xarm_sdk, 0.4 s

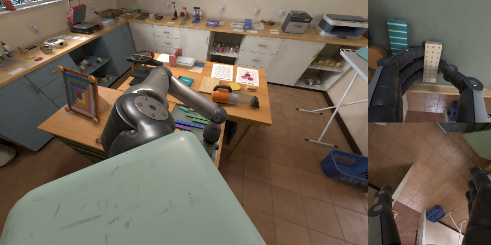R 390 -358 442, 0 0 -100, 0 100 0, 126, tips 0 -75 145, 23 74 147, 0 74 147, -23 74 147. L 331 293 23, -2 -2 -100, 69 72 -3, 23, tips 0 23 145, 23 -17 147, 0 -17 147, -23 -18 147. Base. Head 64 52. Camera 85 67 727, 27 55 -79, 90 -44 0
right.set_servo_cartesian([390.0, -358.1, 442.2, 179.9, -0.1, 180.0])
right.set_gripper_position(850)
right.move_thumb(0.0, -75.3, 145.1)
right.move_index(23.0, 73.6, 146.7)
right.move_middle(0.0, 73.6, 146.7)
right.move_ring(-23.0, 73.6, 146.7)
left.set_servo_cartesian([331.1, 293.5, 23.0, -178.4, -0.2, 136.1])
left.set_gripper_position(156)
left.move_thumb(0.0, 23.4, 145.2)
left.move_index(23.0, -17.0, 147.0)
left.move_middle(0.0, -17.5, 146.9)
left.move_ring(-23.0, -17.9, 147.0)
base.move(0.0, 0.0, 0.0)
head.move(63.8, 51.9)

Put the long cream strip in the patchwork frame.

right.set_servo_cartesian([390.5, -357.8, 442.4, 180.0, -0.1, 180.0])
left.set_servo_cartesian([330.4, 293.7, 64.4, -178.0, -0.1, 136.1])
left.set_gripper_position(43)
left.move_thumb(0.0, 11.3, 140.8)
left.move_index(23.0, -12.0, 145.0)
left.move_middle(0.0, -12.5, 144.9)
left.move_ring(-23.0, -12.9, 145.0)
head.move(63.7, 51.9)
